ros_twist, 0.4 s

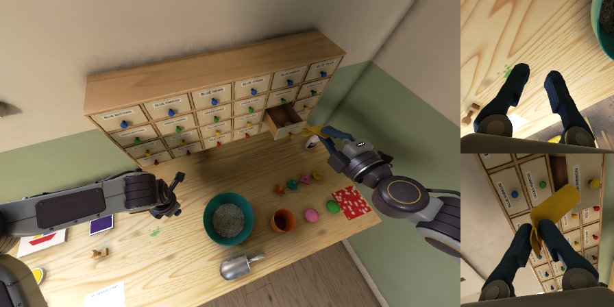R 470 -234 412, 92 33 -20, -19 -7 -98, 3. L 348 189 161, 0 0 -100, -64 -77 0, 18. Base. Head 0 60. Camera 227 0 741, 50 0 -87, 0 -100 0

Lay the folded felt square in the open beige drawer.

right_twist: {linear: {x: 0.130, y: 0.025, z: 0.007}, angular: {x: 0.00, y: -0.01, z: 0.00}}
right_gripper: {position: 0.000}
left_twist: {linear: {x: 0.000, y: 0.000, z: 0.000}, angular: {x: 0.00, y: 0.00, z: 0.00}}
left_gripper: {position: 0.018}
cmd_vel: {linear: {x: 0.000, y: 0.000}, angular: {z: 0.000}}
head: {pan: 0.00, tilt: 0.00}
